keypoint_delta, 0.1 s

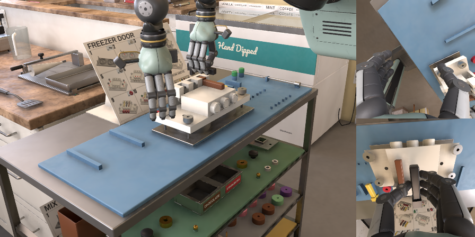R 68 369 1190, -4 100 -5, -65 -7 -76, 13, tips 0 -16 144, 23 15 146, 0 15 146, -23 14 146. L -64 363 890, 0 100 1, -24 -1 97, 98, tips 0 59 145, 23 -58 147, 0 -57 147, -23 -58 147. Base. Camera 566, -2 42 91, 100 4 0

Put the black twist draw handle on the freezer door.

R499508497490500488508501508t500511496i500494498m500494498r500494498 L501500501498500504500499495t500500500i500500500m500500500r500500500 B500500500
